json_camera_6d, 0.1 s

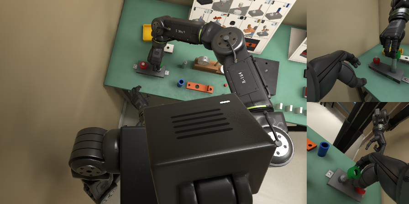R 22 -182 927, 0 15 99, -27 95 -14, 28, tips 13 17 105, 20 59 105, 5 58 105, -9 37 47, -18 35 43. L -46 -46 902, 17 -43 89, 78 61 15, 39, tips 12 -13 104, 20 -66 105, 5 -65 105, -9 -34 56, -18 -33 50. Base. Camera 1004, 0 -15 -99
{"right": {"position": [0.022, -0.182, 0.927], "rotation": [0.963, 0.266, -0.040, -0.269, 0.952, -0.145], "gripper": 0.028, "thumb": [0.013, 0.017, 0.105], "index": [0.020, 0.059, 0.105], "middle": [0.005, 0.058, 0.105], "ring": [-0.009, 0.037, 0.047], "little": [-0.018, 0.035, 0.043]}, "left": {"position": [-0.046, -0.046, 0.902], "rotation": [0.605, -0.669, -0.432, 0.779, 0.610, 0.146], "gripper": 0.039, "thumb": [0.012, -0.013, 0.104], "index": [0.020, -0.066, 0.105], "middle": [0.005, -0.065, 0.105], "ring": [-0.009, -0.034, 0.056], "little": [-0.018, -0.033, 0.050]}, "base": [0.000, 0.000, 0.000]}

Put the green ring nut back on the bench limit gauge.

{"right": {"position": [0.023, -0.181, 0.933], "rotation": [0.961, 0.275, 0.017, -0.269, 0.950, -0.162], "gripper": 0.014, "thumb": [0.014, 0.030, 0.102], "index": [0.019, 0.049, 0.103], "middle": [0.005, 0.055, 0.104], "ring": [-0.009, 0.036, 0.047], "little": [-0.018, 0.035, 0.043]}, "left": {"position": [-0.046, -0.046, 0.902], "rotation": [0.605, -0.669, -0.433, 0.779, 0.610, 0.147], "gripper": 0.040, "thumb": [0.013, -0.013, 0.104], "index": [0.020, -0.066, 0.105], "middle": [0.005, -0.065, 0.105], "ring": [-0.009, -0.034, 0.056], "little": [-0.017, -0.033, 0.049]}, "base": [0.000, 0.000, 0.000]}
